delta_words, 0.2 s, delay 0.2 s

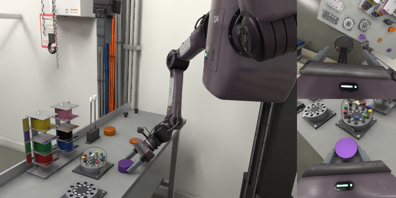R -58 606 987, -71 64 -29, -38 0 93, 66. L -124 61 770, 0 100 0, 1 0 100, 110. Base. Camera 1424, 2 29 96, 100 -6 0

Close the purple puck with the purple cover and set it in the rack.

R right 1 up 22 away 2 cw 1 close 10 L right 0 tipaway 0 B500500500
